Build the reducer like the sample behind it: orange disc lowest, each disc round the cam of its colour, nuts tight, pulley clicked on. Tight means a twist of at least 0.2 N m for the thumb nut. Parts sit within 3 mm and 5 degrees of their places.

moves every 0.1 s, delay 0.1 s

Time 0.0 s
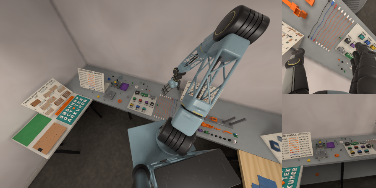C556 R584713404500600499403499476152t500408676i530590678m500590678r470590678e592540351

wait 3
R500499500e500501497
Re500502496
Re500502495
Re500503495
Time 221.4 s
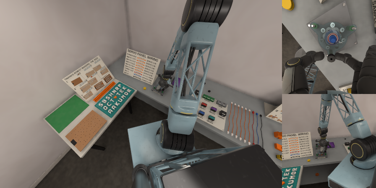C556 R558703398500600500589500546029t500474658i530622660m500527661r470624657e554527351

R498500483
R504500490i500503497m500494498
R521500505
R523500513m500494498
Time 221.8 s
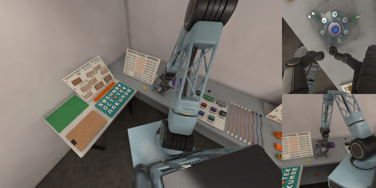C556 R562703395500600501589500545025t500474658i530621661m500523660r470624657e557527350

R505501510i500503497m500501500
R490500510
R488500515
R495500518t500503499i500503497
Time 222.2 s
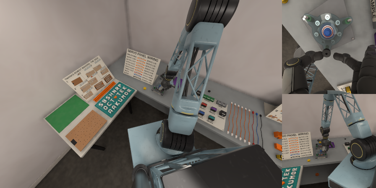C556 R561703399499600500589500546028t500471659i530620662m500523660r470624657e556528351

R502499519
R497500510t500506498i500503497
R480500495t500507497i500503497
R478500486i500503497
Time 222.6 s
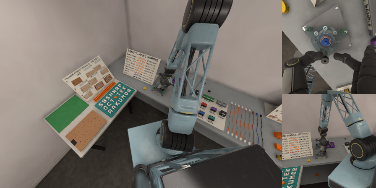C556 R557703402499600500589500545025t500475658i530617663m500523660r470624657e552529352

R495499489t500501500i500503497
R510500491t500499501
R512501487t500498501i500505496
R505500484i500506495m500496499
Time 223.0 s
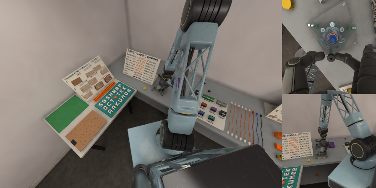C556 R557703398500600500589500546027t500476658i530615665m500526661r470624657e552528351

R498500482
R504500490i500505496m500494499
R521500506i500505496m500493498e517503501
R523500513i500505496e518505503
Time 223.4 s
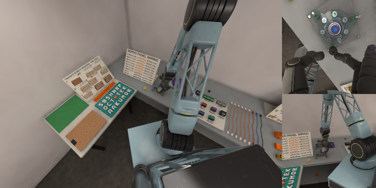C556 R562703395500600501589500546024t500474658i530620661m500522660r470624657e557527350

R505500510i500504496m500501500
R489499510
R488500515t500503499i500503497
R495500518i500505496
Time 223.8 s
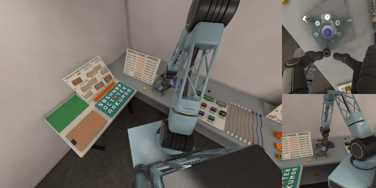C556 R561703399499600500589500546028t500471659i530621660m500523660r470624657e556528351

R502500518t500504498
R496500510t500506497i500503497
R480500495t500507497
R478499486t500506498
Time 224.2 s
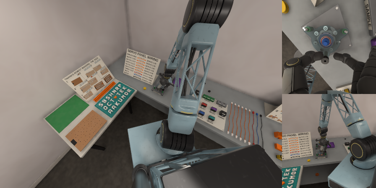C556 R557703402499600500589500545025t500475657i530625657m500523660r470624657e553529352

R495499489t500501500
R510500491t500498501
R512501487
R505500483m500496499
